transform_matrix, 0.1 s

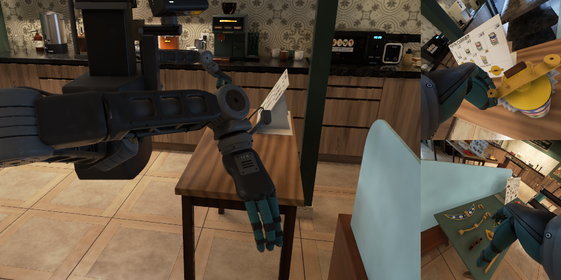R 362 -445 1053, 14 5 -99, 26 -96 -1, 96, tips 15 -12 123, 21 106 124, 4 106 125, -13 107 122. L 347 749 976, 0 0 -100, -92 -38 0, 20, tips 15 -30 124, 24 -65 125, 6 -66 125, -9 -40 58. Base. Camera 262 -990 1438, 1 93 -38, 100 -1 0
right matrix: 0.955 0.263 0.136 0.362 0.258 -0.965 0.051 -0.445 0.144 -0.014 -0.989 1.053; gripper: 0.096; thumb: 0.015 -0.012 0.123; index: 0.021 0.106 0.124; middle: 0.004 0.106 0.125; ring: -0.013 0.107 0.122
left matrix: 0.380 -0.925 -0.002 0.347 -0.925 -0.380 0.002 0.749 -0.002 0.001 -1.000 0.976; gripper: 0.020; thumb: 0.015 -0.030 0.124; index: 0.024 -0.065 0.125; middle: 0.006 -0.066 0.125; ring: -0.009 -0.040 0.058
base: 0.000 0.000 0.000

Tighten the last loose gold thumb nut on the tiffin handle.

right matrix: 0.955 0.263 0.135 0.362 0.258 -0.965 0.050 -0.445 0.143 -0.013 -0.990 1.054
left matrix: 0.006 -1.000 -0.001 0.347 -1.000 -0.006 0.002 0.749 -0.002 0.001 -1.000 0.975; gripper: 0.005; thumb: 0.016 -0.041 0.121; index: 0.023 -0.060 0.124; middle: 0.006 -0.060 0.123; ring: -0.009 -0.041 0.057
